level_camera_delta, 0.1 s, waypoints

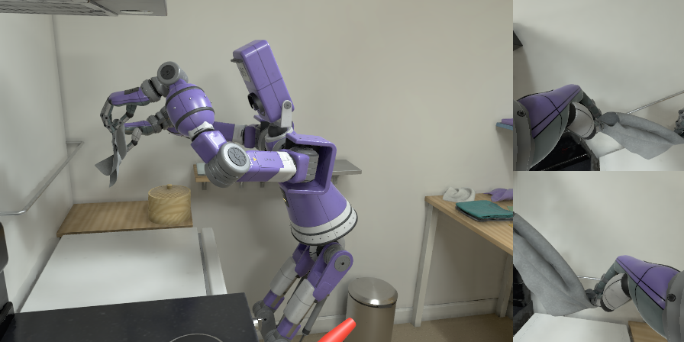R -443 354 1349, -31 78 -53, -93 -37 1, 0, tips 15 39 124, 20 51 126, 9 51 127, -12 46 119. L -397 236 1186, -38 92 12, 90 34 28, 0, tips 15 -46 122, 21 -57 125, 5 -56 124, -12 -52 122. Base. Camera 724, 1 29 96, 100 -2 0

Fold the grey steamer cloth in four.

R499500501502501500500t504532484i499480491m496488493r500500500 L500501500500500501500t503486494i499513495m500504498r500499500 B499500500
